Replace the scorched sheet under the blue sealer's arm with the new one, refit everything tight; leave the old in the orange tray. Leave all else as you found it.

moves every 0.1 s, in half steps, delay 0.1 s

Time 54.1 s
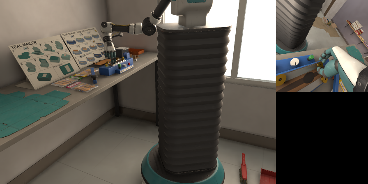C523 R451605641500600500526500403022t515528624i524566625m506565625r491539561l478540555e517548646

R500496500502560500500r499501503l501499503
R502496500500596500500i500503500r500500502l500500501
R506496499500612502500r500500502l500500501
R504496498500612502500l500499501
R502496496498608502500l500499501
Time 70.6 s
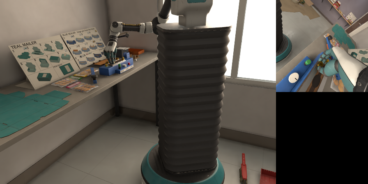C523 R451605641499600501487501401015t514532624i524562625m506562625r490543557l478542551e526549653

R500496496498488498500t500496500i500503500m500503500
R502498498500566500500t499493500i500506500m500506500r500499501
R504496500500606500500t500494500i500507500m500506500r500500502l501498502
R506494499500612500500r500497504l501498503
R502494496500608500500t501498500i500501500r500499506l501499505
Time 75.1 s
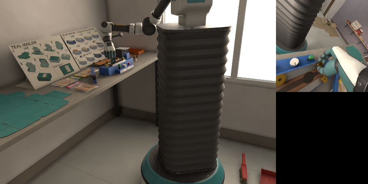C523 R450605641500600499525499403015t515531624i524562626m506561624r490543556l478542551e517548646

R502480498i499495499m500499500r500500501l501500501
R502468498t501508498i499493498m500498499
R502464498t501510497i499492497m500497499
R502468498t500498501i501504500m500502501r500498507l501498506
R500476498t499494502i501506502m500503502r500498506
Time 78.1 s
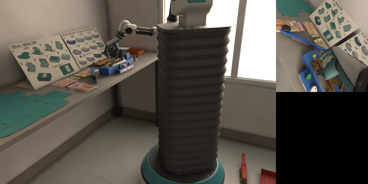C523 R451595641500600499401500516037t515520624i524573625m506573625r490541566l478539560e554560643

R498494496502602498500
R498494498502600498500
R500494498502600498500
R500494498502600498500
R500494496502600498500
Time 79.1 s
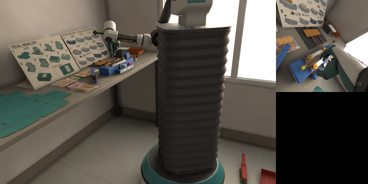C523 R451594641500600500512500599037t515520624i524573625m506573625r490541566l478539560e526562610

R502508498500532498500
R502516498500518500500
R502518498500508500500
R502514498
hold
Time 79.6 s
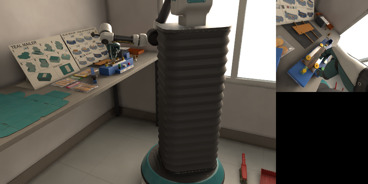C523 R451598641500600500528500596037t515520624i524573625m506573625r490541566l478539560e523561610

hold
hold
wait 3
R502514498
R502530498
R502534498
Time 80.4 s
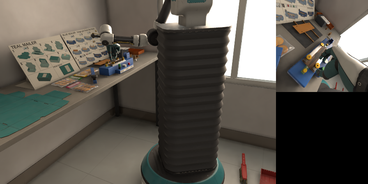C523 R451601641500600500528500596037t515520624i524573625m506573625r490541566l478539560e523561610

R502524498
R502512498
hold
hold
Rt500507500i500494500m500494500
Rt501506499i500497499m500498499
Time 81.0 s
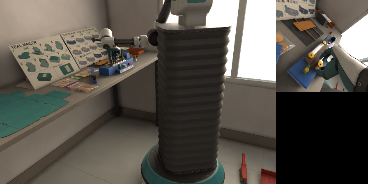C523 R451605641500600500527500596037t515521624i524573625m506573625r490541566l478539560e524561610

Rt502523494i499489497m500490496r500500498l501501498
Rt500504500i500495500m500495500r500500501l501500500
Rt499496501i500498501m500498501r500500501
Rt499492502i501505502m500499503l500500501
R502498500500494500500t500503500i500499500m500499500
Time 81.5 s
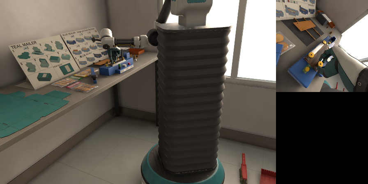C523 R451605641500600500527500596022t515528624i524565625m506565625r490540566l479539560e524561610

R502498500500456500500t503527491i498487496m500488495r500500498l500501498
R502496498500412500500t500505500i500495500m500498500r500499500l500500499
R504496498500386502500t501513496i499495498m500494498r500500499
R504496500500380502500t502529487i499488495m499486494r500500497l500500498
R502496500500380502500t503537482i498483493m499482491l501500497
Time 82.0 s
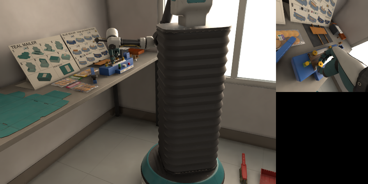C523 R451605641501600499469501595015t517532624i523561625m506562625r490540565l479539559e541566614

R502496500502378502500t502531486i498487495m499484492
R500496500502378502500t501528488m499484493r500500497l501501498
R500496500500380502500t500524491i497490497m500487495l501501498
R500496500500386502500t499520493i498492498m500489496r500500497l500500498
R500496500500390502500t498515495i499494499m501492497r500501497l500500498
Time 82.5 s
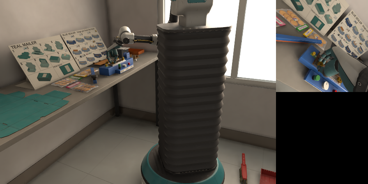C523 R451605641501600500403501523013t517533623i523561624m505561625r490540561l479540555e555562639

R500498500498396500500t498511497i500496499m500493497l500500498
R500498500498398500500t497507498i500498499m500495498r500501497l500501498
R500498500498400500500t497504499i500499500m500496499r500501498l500501498
R500496498498400500500t497504499m500497499
R500496498498398500500t498506498m500495498r500502499l500501499
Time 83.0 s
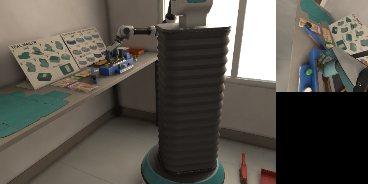C523 R451605641500600501420501440015t516532624i524562625m506562625r490542557l478541552e546551659

R500498500498394500500
R500498500498390500500t499505498
R500496498500386498500t499506498
R500496498500384498500t499508498i499497499m500493498
R500496496498416498500t500512496i499495498m500491496
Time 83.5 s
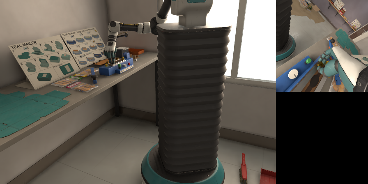C523 R451605641499600501501501400015t515532624i524562625m506563625r490543556l478542551e522549650

R500496496498460498500t500513496
Rt500514496i499495498m500491496
Rt500516495i499495498m500490496
Rt500517495i499494498
R502494496
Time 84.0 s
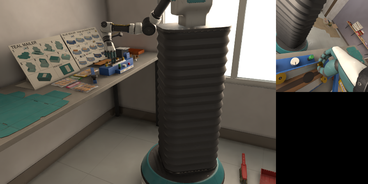C523 R451605641500600500528500404014t515532624i523560624m506562625r490543556l478542551e517548646

R502488498t500516495i499495499
R502480498t500515495i500496499m499491496
R502472498t500513496i500497499m499492497
R502466498t499511497
R502466498t499510497i499498499m500493497
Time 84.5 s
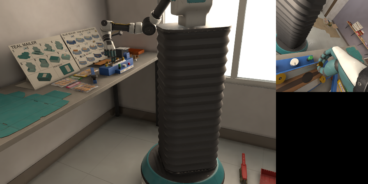C523 R451602641500600500528500404014t515532624i524561625m506562625r490543556l478542551e517548647

R502474498t499509497
R502486498t500509498
hold
Rt500512497m500492497
hold
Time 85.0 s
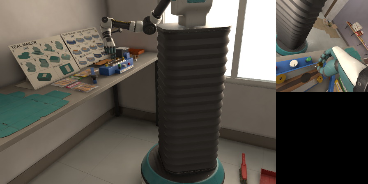C523 R451598641500600500528500404015t515531624i523561624m506562625r490543556l478542551e518547649

R500496500t500510497i500498500m500493497
R496496504500510500500t500509497
R489498509500524500500t500508498i500499500m499494498
R482500516500540500500t500507498
R476500522500554500500t500506498
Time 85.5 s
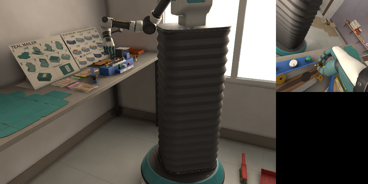C523 R449598642500600500518500402015t515531624i523561625m506562625r490543556l478542551e519546651

R471500529502564500500i500499500
R467500531500568502500
R465500531500570502500t500508498
R465500531500572502500t500510497i499497499m500493497
R465500529502572500500
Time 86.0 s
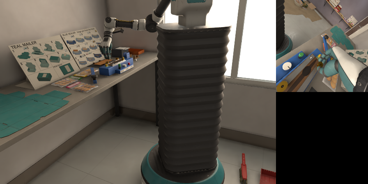C523 R441599650501600500463500407015t515531624i524561625m506562625r490543556l478542551e525545658

R467500529502568502500m500492497
R470502525500560502500t500510497i500497499
R474506522500552502500t500511497
R478520518502544500500
R485534515502536500500
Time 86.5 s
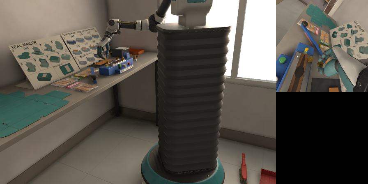C523 R433600657500600499421500439015t515532624i524561625m506562625r490543556l478542551e528546658

R489550507502524500500t499510497
R496562502500512502500
R498564498
R502558500502502500500t500509498i499498500
R502544498
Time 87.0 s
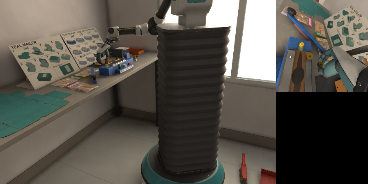C523 R431615659500600499413500451015t515532624i524561625m506562625r490543556l478542551e525550651

R502530498
R502520498t500508498i500499499m500493497
R502514498t499506499m500495498
R502508498t500502499i500499500m500498499
Rt500499500i500501501m500501500
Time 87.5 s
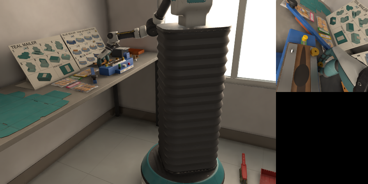C523 R431622659501600500413500451016t515531624i523561625m506562625r490543556l478542551e523551648

Rt500498500i500503501m500503500
Rt500496500i500505500m500505500
Rt500490500i500511500m500511500r500498503l500499503
Rt500492500m500509500r500497504
Rr500498507l501498506
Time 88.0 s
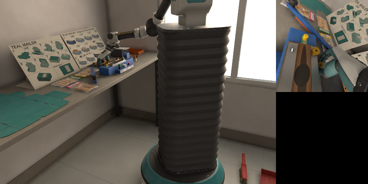C523 R431622659500600500413500451031t515524624i523569626m506570625r490542558l478541552e523551648

hold
Rr500500504l500500503
Rl500500502
Rr500500502l500500502
Rr500500502
hold
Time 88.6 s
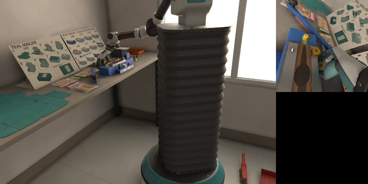C523 R431622659500600500413500451038t515520624i523573626m506573625r490540566l478540559e523551648

hold
R502476498
R502452498
R504432498500502500500
R506422499500508500500
R512428499500520500500
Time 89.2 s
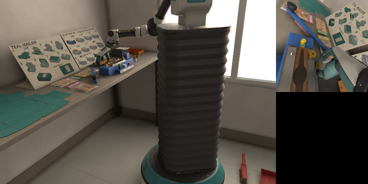C523 R431613659500600500412500452038t515520624i523573626m506573625r490540566l478540559e528550653

R518440502500532500500
R524460502500542500500
R526474504500552500500
R532484505500566500500
R538486505500576500500
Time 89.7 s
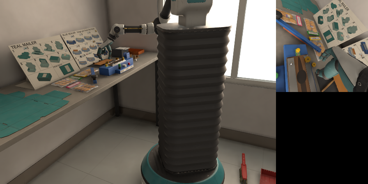C523 R436602660500600500401501485038t515520624i523573626m506573625r490540566l478540559e541551657

R544486506500584500500
R547486508500590500500
R547486508500594500500
R545484508500594500500
R545484508500592498500
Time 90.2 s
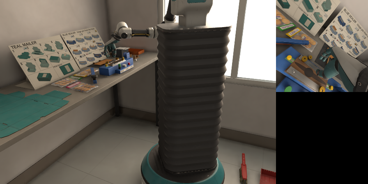C523 R446599662500600499413500549038t515520624i523573626m506573625r490540566l478540559e549556651

R545486508502592498500
R545486508502592498500
R546486506500590498500
R544484506500584498500
R538486505500576496500
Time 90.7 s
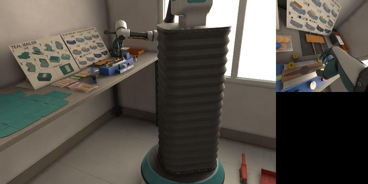C523 R458596665499600500473500596038t515520624i523573626m506573625r490540566l478540559e545561639

R532490505500564496500
R524492502498550498500
R520502502498538498500
R516508501500528498500
R510516499500516498500
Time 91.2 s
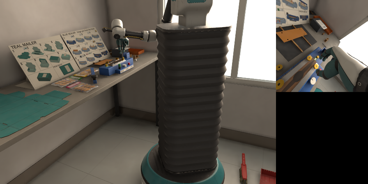C523 R465595667500600500527500596038t515520624i523573626m506573625r490540566l478540559e538561636

R504518496500508500500
R500514498
hold
hold
hold
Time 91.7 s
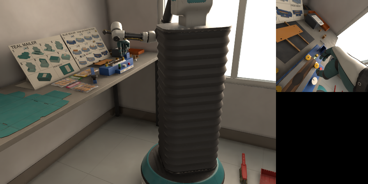C523 R466598667500600500532500595038t515520624i523573626m506573625r490540566l478540559e538561635

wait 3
R502516498
R502534498
R502538498
R500528498
R500514498
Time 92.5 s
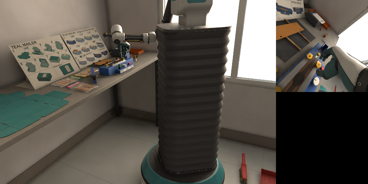C523 R466604667500600500532500595038t515520624i523573626m506573625r490540566l478540559e538562634

hold
hold
Rt500506500i500494500m500494500
Rt500511500m500489500
Ri500494500
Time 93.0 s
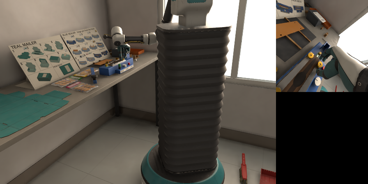C523 R466606667500600500532500595028t515525624i523569626m506568625r490540566l478540559e538562634

Rt500504500i500494500m500495500
Ri500498500m500500499
Rt501508497i500495498m500497498r500500499l501500499
Rt502519494i499492497m499492497r500500497l500500498
Rt503527489i499488495m499488495l501500497
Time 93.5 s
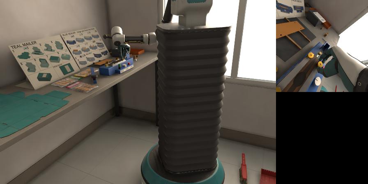C523 R466606667500600500532500595015t515531624i523563625m506561624r490540565l479540558e538562633

R502496500500492500500t503530487i498487495m499488495r500500497
R502496500500456500500t503528488m500490495r500500497l501501498
R502496502500416500500t503527489i498486495m500489495l500500498
R502496502502392500500t503525490i498487496m500490496r500500497l500500498
R500496500502384500500t503522492i498489497m500492497r500500497l500500498
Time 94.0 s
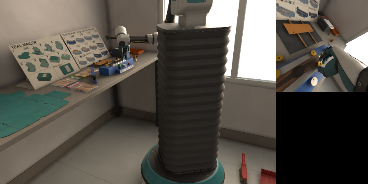C523 R466606667500600500486500599013t515532623i524562624m506559623r490540561l479540555e551562639

R500496500500384500500t502519494i498492498m500494498l500501498
R500498500500384500500t501515495i499493498m500496498r500501497l500501498
R500498498500384502500t500511496i500495498m500497499l500501498
R500498498500386502500t499508498i500496499m500499500
R500498496498394500500t499507498r499501499l500501499
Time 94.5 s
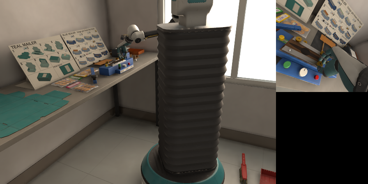C523 R466606667500600501410500543014t516532623i524564625m506560624r491541557l478541552e568545665

R498498496498400500500t499510497i499493498m500497499
R500498496498412500500t500512496i499491497m500495497r499502499
R500498496500426502500i499492498m500495498
R500498498500436500500m500494498
R500498498500440500500t502515495i498491497m500493497
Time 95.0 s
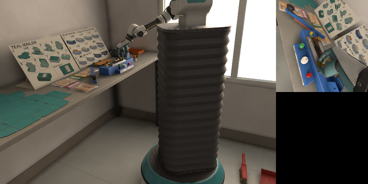C523 R466606667500600501404500473014t515533623i524563625m506561624r490543556l478542551e563526682

R500498498498440498500
R502498496498442498500t502514495
R502498496500442500500
R502498496500440500500
R502498496500428500500t502517495i499490497m500492497
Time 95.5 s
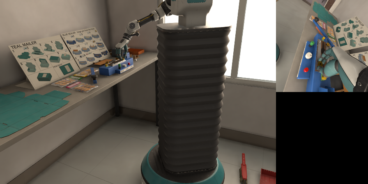C523 R466606667500600501429500430014t515533623i523563625m506561624r490543556l478542551e554522684

R502498496498414500500t502518494i499489497
R502498496498404500500
R503498494500400498500t502517494
R504498496502396498500t501510497i499494498m500495498
R504498496502390498500t500502500i500499500m500499500
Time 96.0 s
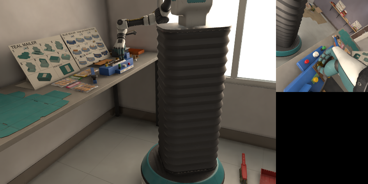C523 R466606667499600500502500400014t515533623i524562625m506560624r490543556l478542551e536537671

R504498496500420498500t500499500i500502500m500502500
R504498498500498498500t500497500i500504500m500504500
R506498501502570498500t500496499i500507500m500507500r500500501l500500501
R506496503502602498500t500496500i500505501m500507501r500498504l501498503
R504496500502606500500t501495500i500503500r500499503l501497504
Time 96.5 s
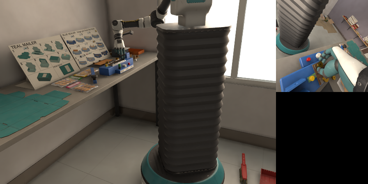C523 R466606667501600500496500400026t515527624i524568625m506567624r490542557l478542552e538537672

R502496498502604502500t500497501r500498506l500499504
R500496498500600502500r500500504l500499502
R498496498500588502500r500500504l500500502
R498496498500572502500r500500502
R498496496500564502500r500500502l500500502
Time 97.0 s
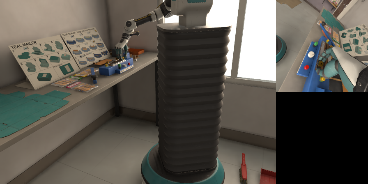C523 R466606667501600500427501432030t515524625i524569625m506569625r490541564l478539557e554522684

R498496496500560502500r500500502
R501496494500558502500r500500502l501500502
R501496494500558502500
R501496494500558502500r500499501
R498496496500560502500l500500501
